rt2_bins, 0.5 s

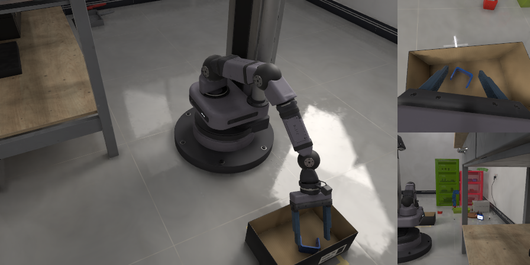R 22 654 76, 15 53 -84, 96 -27 0, 95. Camera 635 1026 1073, -33 -68 -66, -90 44 0

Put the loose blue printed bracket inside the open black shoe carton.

0 123 111 199 128 128 128 67
